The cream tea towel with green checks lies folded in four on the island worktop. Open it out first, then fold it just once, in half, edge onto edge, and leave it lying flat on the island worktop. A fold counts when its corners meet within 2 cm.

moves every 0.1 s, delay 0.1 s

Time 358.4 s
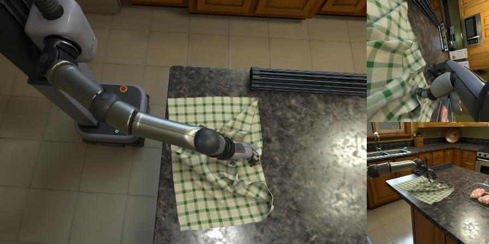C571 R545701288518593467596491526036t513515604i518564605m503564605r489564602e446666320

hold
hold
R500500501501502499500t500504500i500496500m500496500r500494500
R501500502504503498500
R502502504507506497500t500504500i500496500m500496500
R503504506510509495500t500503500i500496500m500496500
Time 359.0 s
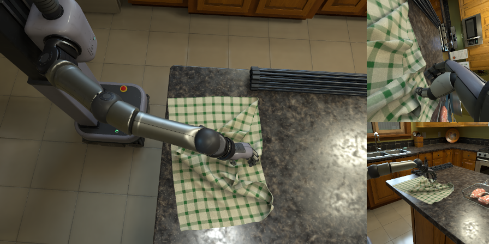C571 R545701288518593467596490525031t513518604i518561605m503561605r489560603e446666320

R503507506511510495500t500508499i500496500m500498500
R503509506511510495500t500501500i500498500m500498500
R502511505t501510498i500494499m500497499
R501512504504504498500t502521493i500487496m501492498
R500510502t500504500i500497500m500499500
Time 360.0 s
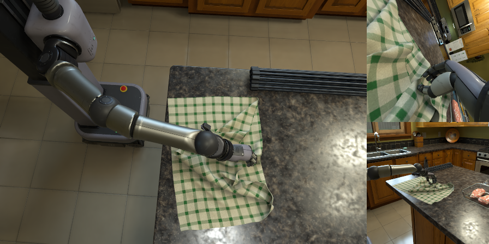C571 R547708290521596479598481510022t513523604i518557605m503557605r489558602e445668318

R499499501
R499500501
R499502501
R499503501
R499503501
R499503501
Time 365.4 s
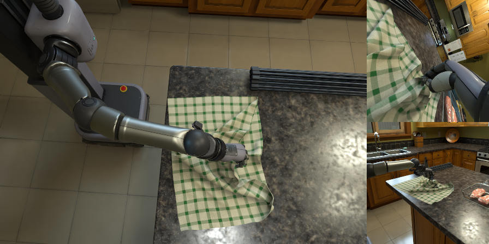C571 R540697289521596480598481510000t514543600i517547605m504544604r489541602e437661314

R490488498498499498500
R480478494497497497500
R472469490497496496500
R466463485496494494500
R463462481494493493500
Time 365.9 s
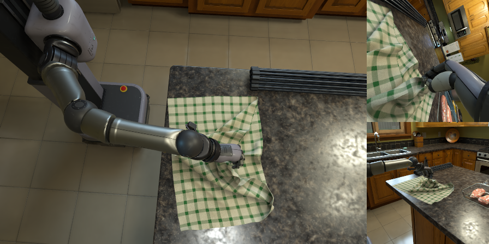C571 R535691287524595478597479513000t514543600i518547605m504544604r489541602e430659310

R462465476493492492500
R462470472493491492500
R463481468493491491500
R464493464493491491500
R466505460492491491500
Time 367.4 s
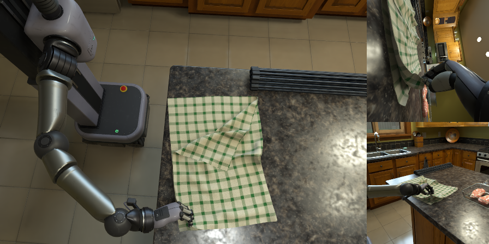C571 R501701245561573470575458551000t514544600i518547605m504544604r489541602e405679296

Rm500490494
R499501500
hold
Rt505525482i498475487m502490495
hold
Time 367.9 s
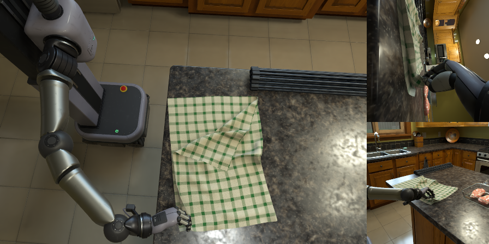C571 R500704242563571470574458553000t514544599i517547605m502543604r489541602e408679296

R498500501
R496502498t504526482r500499500
R493503495m502491495
R491504494t504526481
R491505493t504526481i497474486
R491506494
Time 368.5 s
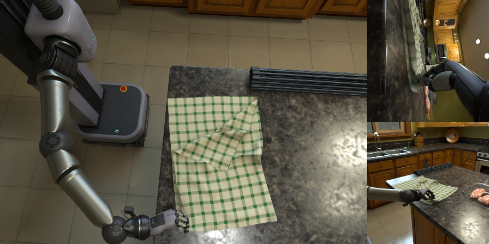C571 R499706241563571470574458553000t514544600i519547606m502542604r489540602e408680296

R493506495
Rm502490495
hold
hold
hold
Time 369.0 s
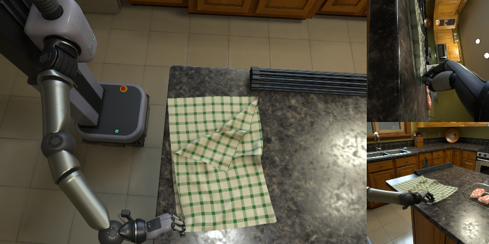C571 R496708238563571470574458553000t515544600i519547606m504542604r489540602e409680296

hold
hold
R500500502
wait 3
R497499500
R496499498
R494500496
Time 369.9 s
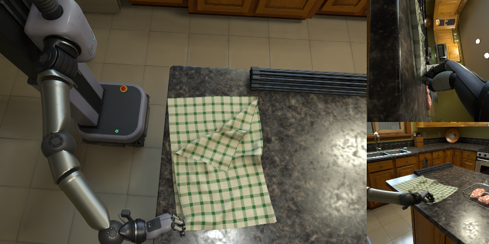C571 R496708238563571470574458553000t515544600i519547606m504543604r489540602e409680296

R494500497
hold
R497499500
hold
hold
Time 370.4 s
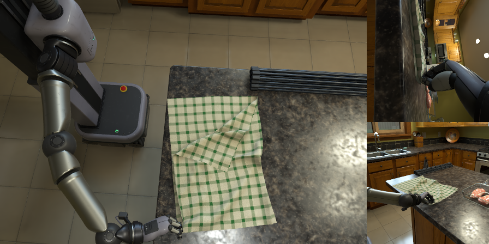C571 R494708236563571470574458553000t515544600i519547606m504543604r489540602e409681296

R500499501
hold
hold
hold
R498500501t503523484i497477488m500492495r500501500
R497501500t500506496i498490495m499502499r499509501
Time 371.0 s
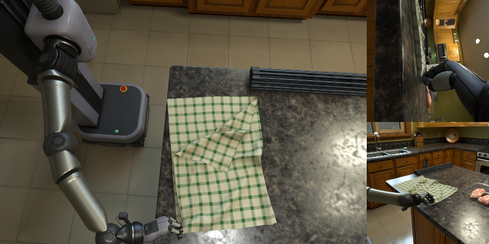C571 R494708236563571470574458553000t515544600i519547606m504543604r489540602e410681297

Rt498484503i499506499m499513501r499514501
Rt497475504i500512499m499516501r500516500
R499499501t498471505i499513499m499517501
Rt499481502i499509500m500509500r501509499
Rt500494501i499503500m500503500
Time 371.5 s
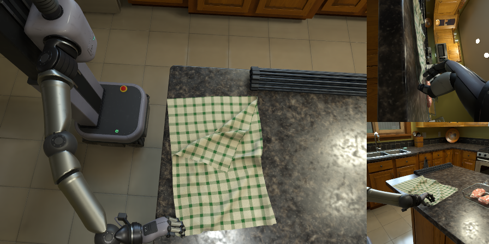C571 R493709236563572470574458553026t513521604i518559605m503559605r489556602e410681297

Rr500503500
Rm500499500
Rt500501500
R498497501t500501500
R496494501
R494485500
R494477502t500502500i500501500r500499500
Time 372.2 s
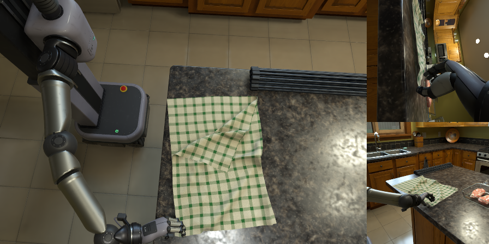C571 R493708236563571470574458553029t512519605i517560605m503560605r489560602e410681297

R497470505502503501500t501507499i500497500m500499500
R500469508504507503500t500501500i500501500m500501500
R503476510506513505500t501507499i500496500m500498500
R505484511508517506500t500497500i500499500m500499500
R507489512510520507500i500499500
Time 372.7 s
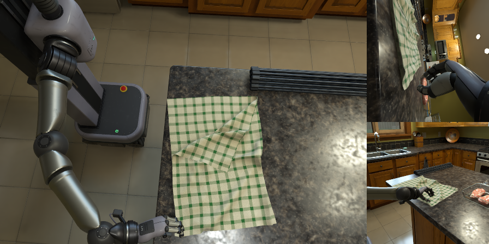C571 R492699237558575468578458546024t513523604i517559605m503560605r489559602e403679296

R508491512510521507500
R508492512510521507500
R507493512510521507500
R507493511511521507500
R508494511511521508500
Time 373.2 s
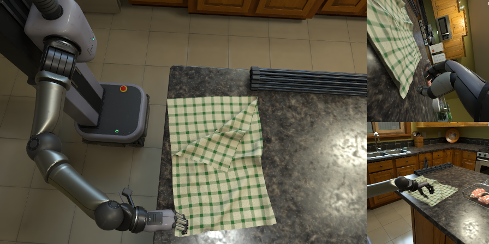C571 R494696241540585466591463516026t513520604i517558605m503559605r489559602e398681295

R508494511511521508500
R508494511511521508500
R507494511511521507500e515484503
R507494511511521508500e518483505
R508495511511521508500
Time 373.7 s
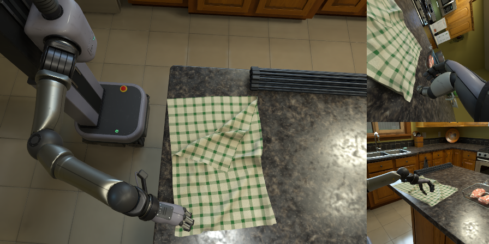C571 R497694246521593471595474482026t513520604i517558605m503559605r489559602e402675296

R508495510510521507500
R507495509508518506500
R504496507506513505500
R502497505504508503500
hold
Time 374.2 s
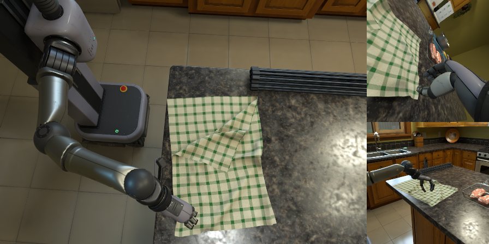C571 R499692249504598481588487455026t513520604i517558605m503559605r489559602e410668299

hold
hold
R500499502r500499500
R503500505501502500500t500503500i500499500
R508501509501505499500t501511498i500494499m500497500
R516502516502509499500t500505499i500498500m500499500
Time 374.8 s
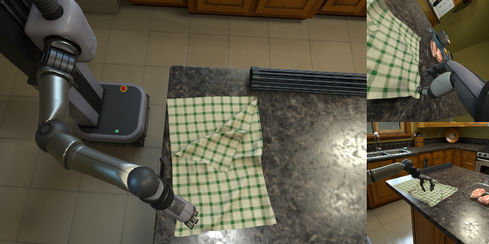C571 R500692250503598483586489451026t513520604i517558605m503559605r489559602e412666299

R523504522503513498500t500498500i500501500
R529505529504517497500
R532506532504519497500
R534506534505520497500
R535506534505520497500
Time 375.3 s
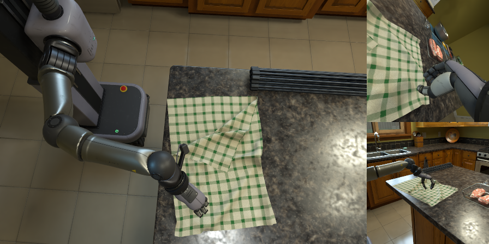C571 R509694259502599487575489435023t513522604i517558605m503558605r489558602e419662303

R535507535505521497500
R535507534505521497500
R535507534505521497500
R534509533504520497500
R530514531503516497500
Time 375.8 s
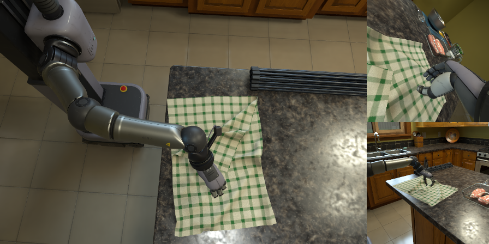C571 R524697273503600493552493415024t513521604i517558605m503558605r489558602e436659314

R525519526503512498500
R517522518
R510522511
R505517506
R501512503
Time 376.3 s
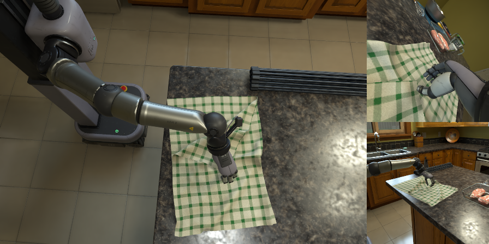C571 R534705282505600497538495407024t513521604i517558605m503558605r489558602e449664325

hold
R499502501
hold
hold
hold
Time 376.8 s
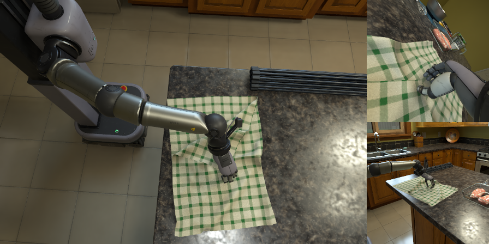C571 R535709283505600497538495407024t513521604i517558605m503558605r489558602e449665325

hold
hold
R498498500
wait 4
R499499502
R499501502
R499502501
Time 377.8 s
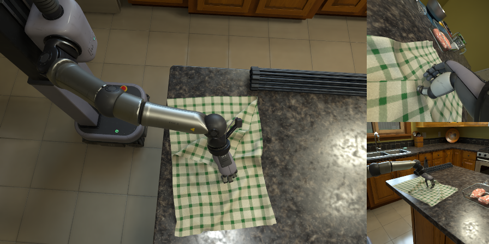C571 R534708283505600497538495407024t513521604i517558605m503558605r489558602e449665324

R500503501
R500503501
R500503502499500499500
R499502502
R499502502
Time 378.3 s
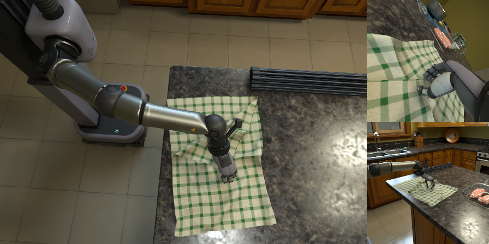C571 R535710283505600496537495407024t513521604i517558605m503558605r489558602e449665324

R499502501
R500502501500501500500e500505498
R499499501500500500500t500499501e500500499
hold
hold
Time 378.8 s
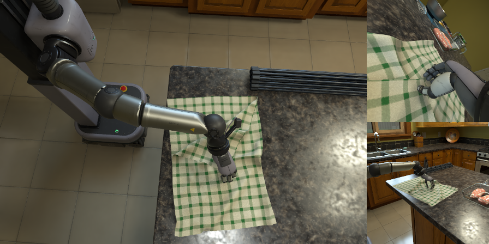C571 R534710283506600496537494407023t513522604i517558605m503558605r489558602e449666324

hold
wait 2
R500500501501500500500t499498500
R500500500502500501500
R500500501503500502500t499500500i500499500m500499500r500496500
R499500502t501509498i500496499m500498499r500495500
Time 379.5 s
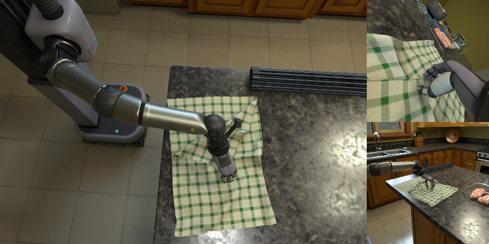C571 R534710283505600497537495407023t513522604i517558605m503558605r489558602e449665324

R498499503t500501500i500499500m500499500r500499500
R498499504t500504500i500497500m500496500r500497500
R498499504i500498501r500495500
R498499504t500502501i500497501m500496501r500495500
R498499504t500502500i500496500m500496500r500495500
